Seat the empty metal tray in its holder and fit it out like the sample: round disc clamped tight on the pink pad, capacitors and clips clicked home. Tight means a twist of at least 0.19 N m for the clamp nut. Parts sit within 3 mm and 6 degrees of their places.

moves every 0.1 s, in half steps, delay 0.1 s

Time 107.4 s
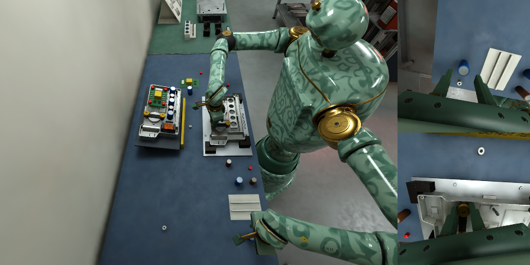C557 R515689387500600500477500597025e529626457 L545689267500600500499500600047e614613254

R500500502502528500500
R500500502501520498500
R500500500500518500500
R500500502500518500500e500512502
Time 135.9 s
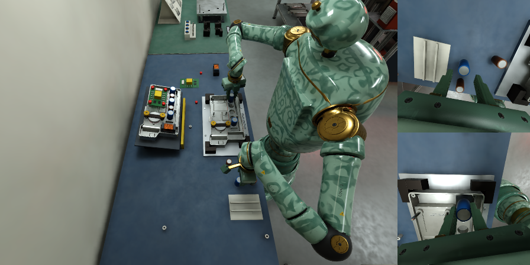C557 R541691433500600500597500525028e550638504 L541689318500600500500500600046e583644260

R500512500
R500516500
R500516500
R500512500
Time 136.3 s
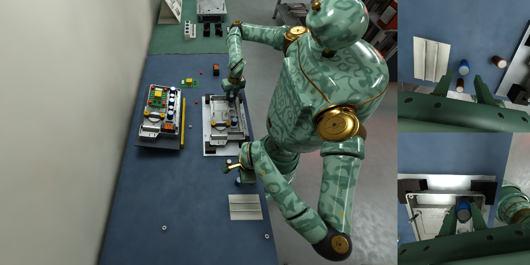C557 R541693433500600500597500525028e550639504 L541689318500600500500500600046e583644260

hold
R500508500
R500504500
R500502500
R500500500
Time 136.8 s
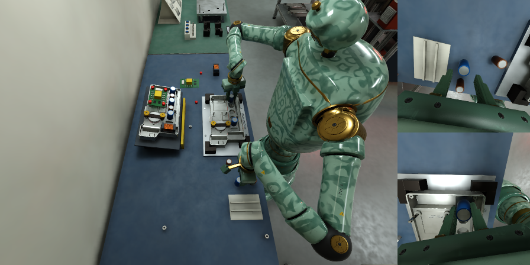C557 R541693433500600500597500525028e550639504 L541689318500600500500500600046e583645260

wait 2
L498524500
L498548500
L500552500
L500542500500500500494
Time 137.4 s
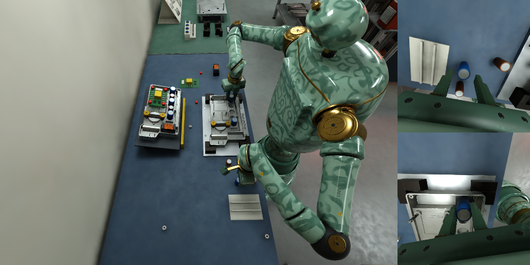C557 R541693433500600500597500525028e550639504 L540694318500600500500500600046e584647261

L500526502
L500512502
L500504500
hold
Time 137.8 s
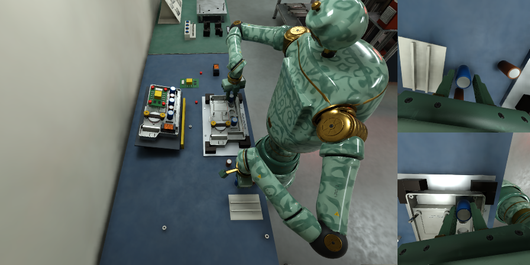C557 R541693433500600500597500525028e550639504 L540701319501600500500500600040e585650262

hold
R500502500500500500514 L502498500500500500478
R500502500500500500508
L500500500
